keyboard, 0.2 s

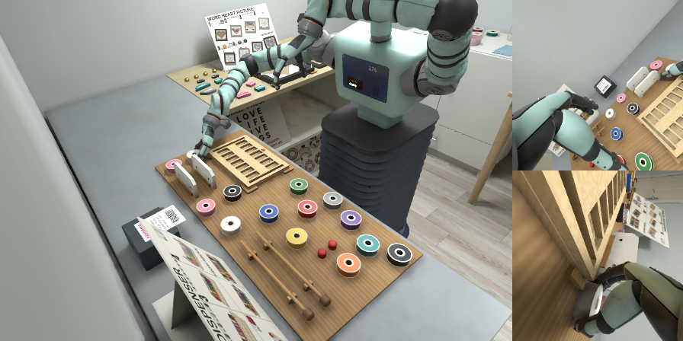R -256 678 967, -69 71 -14, 20 0 -98, 53, tips 13 7 105, 20 72 105, 5 73 105. L 71 361 843, 0 100 0, 80 0 60, 81, tips 13 10 103, 20 -89 104, 5 -89 105. Base. Camera 704, -4 62 78, 100 6 0

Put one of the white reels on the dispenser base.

R> x17 thumb 0 4 -1 index -1 -3 0 middle 0 -2 -1
